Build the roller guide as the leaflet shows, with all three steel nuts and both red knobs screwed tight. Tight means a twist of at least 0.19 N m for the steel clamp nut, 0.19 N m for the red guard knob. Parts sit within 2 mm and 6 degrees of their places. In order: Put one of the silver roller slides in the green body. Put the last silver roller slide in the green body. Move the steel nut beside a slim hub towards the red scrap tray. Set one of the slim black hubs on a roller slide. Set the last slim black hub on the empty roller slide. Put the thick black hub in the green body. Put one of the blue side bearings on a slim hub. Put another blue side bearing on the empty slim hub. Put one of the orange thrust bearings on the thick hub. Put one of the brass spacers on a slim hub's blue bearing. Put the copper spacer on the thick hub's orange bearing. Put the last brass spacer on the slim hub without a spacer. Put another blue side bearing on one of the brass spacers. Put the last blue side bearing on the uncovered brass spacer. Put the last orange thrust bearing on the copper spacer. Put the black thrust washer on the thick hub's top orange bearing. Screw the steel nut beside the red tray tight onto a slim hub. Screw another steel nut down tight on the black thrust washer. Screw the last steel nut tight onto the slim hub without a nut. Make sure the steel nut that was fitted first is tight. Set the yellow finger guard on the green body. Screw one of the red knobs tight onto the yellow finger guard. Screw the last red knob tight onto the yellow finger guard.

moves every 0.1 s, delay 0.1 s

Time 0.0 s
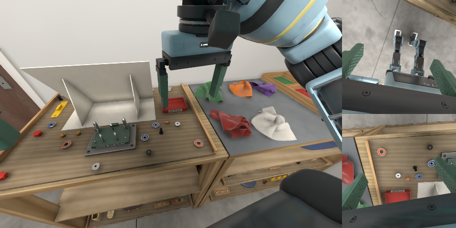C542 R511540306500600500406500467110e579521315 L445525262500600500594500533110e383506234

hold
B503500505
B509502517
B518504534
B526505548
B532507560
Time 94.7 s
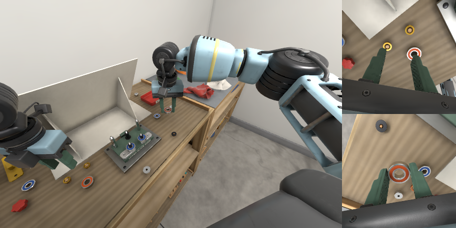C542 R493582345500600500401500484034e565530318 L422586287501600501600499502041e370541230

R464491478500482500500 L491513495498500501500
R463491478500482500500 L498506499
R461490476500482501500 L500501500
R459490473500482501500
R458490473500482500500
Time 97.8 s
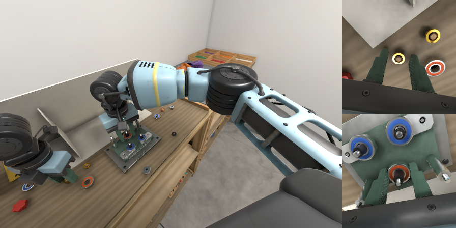C542 R458596323500600500424500435045e534537314 L419602286500600500600500502020e369549227

hold
hold
hold
R500493500
R500482500
R501468502500504500500
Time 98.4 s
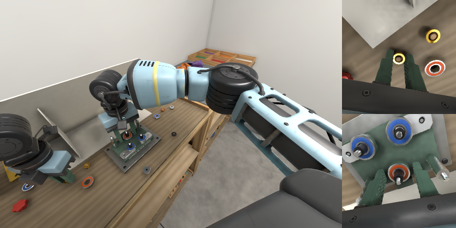C542 R458593323500600501424500435045e535535313 L419602286500600500600500502019e369549227

R505458506500511500500
R510459514500517500500 L500494500e500494501
R516468524499519500500 L500483500e500489501
R520481532499519500500 L506473504
R522492535500519500500 L518469510
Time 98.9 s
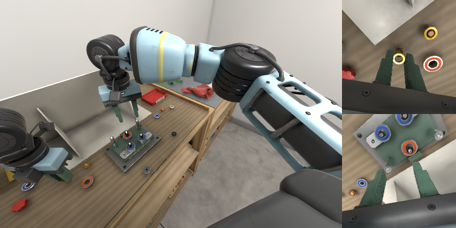C542 R465574333500600500409500459045e539526313 L420595287500600501600500502019e370545229

R522503534500518500500 L531472515
R521507533500518500500 L539477520
R520510532501519500500 L542482523e527487539
R521511532501519500500 L543484524
R522512532500519500500 L544484524500500499500
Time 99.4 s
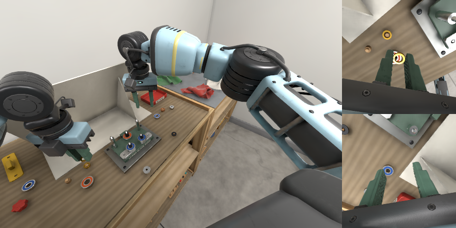C542 R476578351500600500400500494045e544529316 L440583298499600500600501502019e382538248

R522513534500519500500 L545483524
R522513536500519500500 L544483523
R523513536500518500500 L541486521e537489527
R520516530501515500500 L533495515e529491519
R513519519501510500500 L517508508e514500509
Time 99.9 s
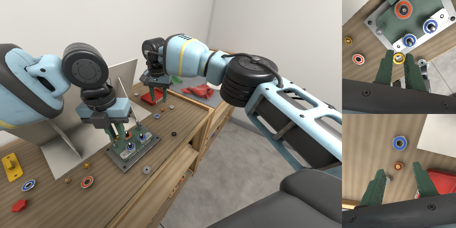C542 R488585369500600500404500528045e544534316 L463576309500600500600500502019e401533264

R506515510501506500500 L506512503e503508503
R502508503 L501509501e500507501
Le500500500
R500498500500500500500
hold
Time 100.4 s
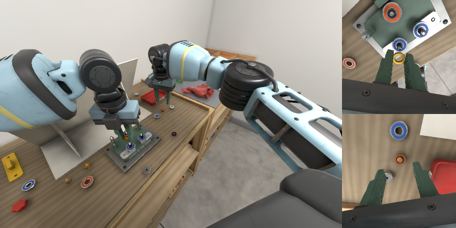C542 R490589372500600500406500533045e544537316 L465579310500600500600500502019e402534265

hold
hold
R499510500500500500495 L500508501
R498520501 L501515503
R498525501 L501517502
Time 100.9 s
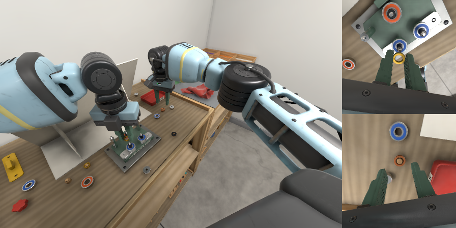C542 R489594372500600500406500533040e543539316 L465583310500600500600500502019e403536265

R499523501 L501514500
R499518500 L501512500
R499511500 L500512500
R500505500 L500513500
L500512500
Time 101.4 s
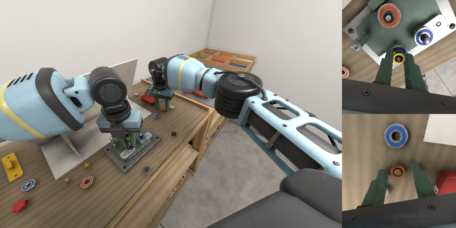C542 R489602372500600500406500533040e542543316 L465590310500600500600500502019e402540265

R500500501 L501507500
hold
L500501500
hold
R500500500500500500460 L500501500500500500514
L500501500500500500511
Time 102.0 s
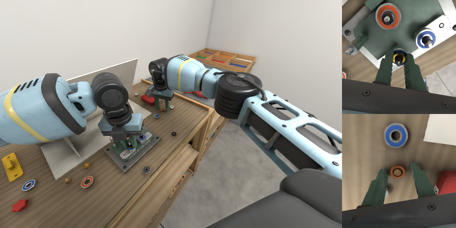C542 R489602372500600500406500533040e542543316 L465591310500600500600500502019e402541265

hold
hold
R500498500 L500498500
R500489500 L500488500
R500479499 L500477497
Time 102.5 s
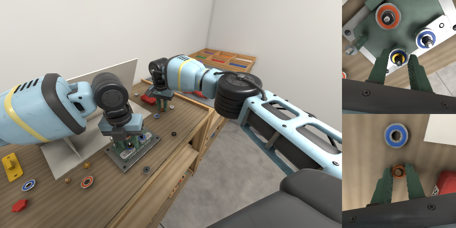C542 R489601372500600500406500533021e542542316 L465591310500600500600500502030e403540265

R496470492 L497472486
R490466484 L493472472
R482470473e504479499 L488480459e476488482
R476477464 L486487451e472492478
R475483459 L486491448e474493477
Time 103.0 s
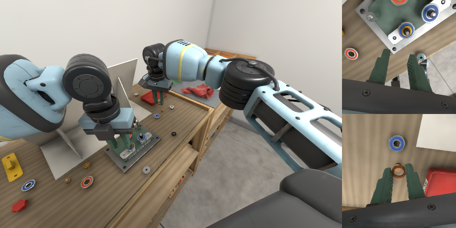C542 R483586364500600501406500533021e545532316 L461578296500600501600500502030e393534258

R475487458 L487492450
R474488459 L490493460
R474490459 L493496471
R474490460 L497498484
R473492460
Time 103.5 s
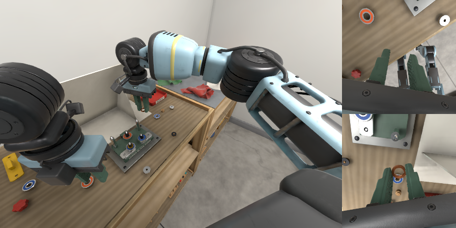C542 R469579341500600500406500533021e541528314 L456575275500600501600500502030e384532249

R475494462 L500500500
R478496465
R487505478
R494514490
R498512498
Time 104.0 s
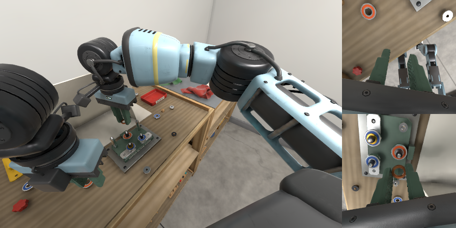C541 R459578325500600500406500533021e535527312 L456575275500600500600500502030e384532249

R499505500
hold
hold
hold
R499508500
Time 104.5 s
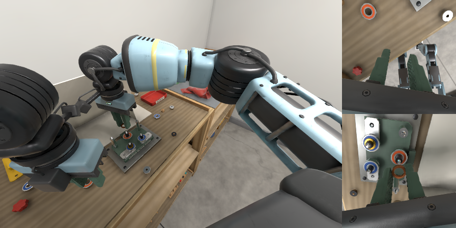C542 R458581324500600500406500533021e535528312 L456575275500600500600500502030e384532249

R498516499
R499517499
R500514500
R500513500
R500514499
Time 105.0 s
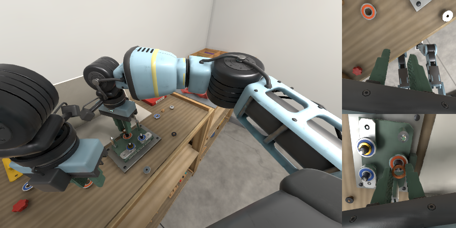C542 R458589324500600500406500533021e534532313 L456575275500600500600500502030e384532249

R500514500e499502500
R500512501e499501500
R500507500e499504501
R500503500e500504501
Re499499500
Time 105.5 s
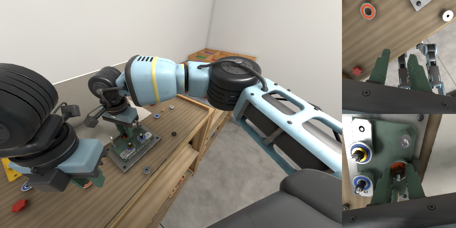C542 R458593324500600500406500533021e534533313 L456574275500600500600500502030e384532249

hold
hold
R500500500500500500527 L500500500500500500507
hold
hold
